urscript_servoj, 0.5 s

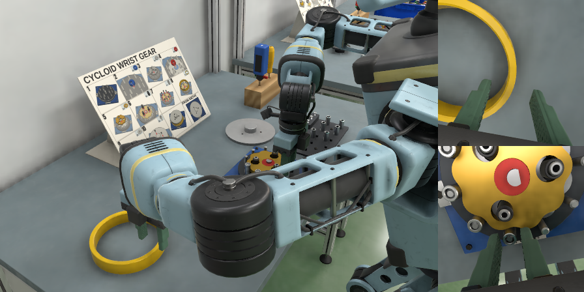R joints 115 5 -106 112 -92 74 -73, 325 38 65, 0 0 -100, 0 -100 0, 24. L joints 120 70 -113 101 -90 75 -60, 459 431 66, 0 0 -100, -100 0 0, 47. Torso joints 455. Base. Camera 12 855 688, 46 -70 -54, -84 -54 0
servoj([2.0035, 0.0906, -1.8500, 1.9568, -1.6065, 1.2881, -1.2792]) # right
rq_move(200) # right
servoj([2.0886, 1.2232, -1.9741, 1.7661, -1.5678, 1.3079, -1.0405]) # left
rq_move(146) # left
set_torso([0.455])
set_base([0.000, 0.000, 0.0000])

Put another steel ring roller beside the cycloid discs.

servoj([2.0488, 0.2932, -1.8447, 2.1166, -1.5978, 1.3048, -1.3292]) # right
set_base([0.000, 0.000, 0.0002])
